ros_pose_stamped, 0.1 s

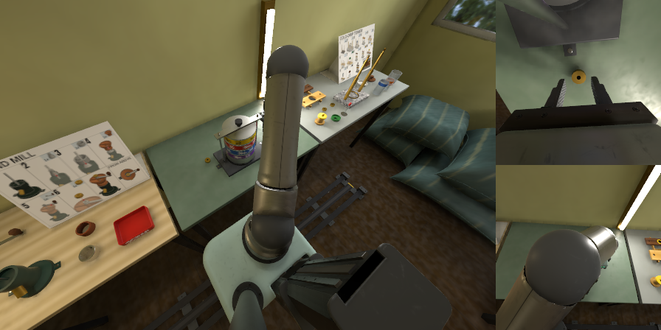R 467 -352 47, 0 1 -100, 100 0 0, 46. Camera -10 111 731, 45 -31 -84, -57 -82 0
pose: {position: {x: 0.4672, y: -0.3522, z: 0.0467}, orientation: {x: -0.707, y: -0.707, z: -0.002, w: 0.002}}
gripper: {position: 0.0456}

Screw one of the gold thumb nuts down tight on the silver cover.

pose: {position: {x: 0.4679, y: -0.3527, z: 0.0299}, orientation: {x: -0.707, y: -0.707, z: -0.001, w: 0.003}}
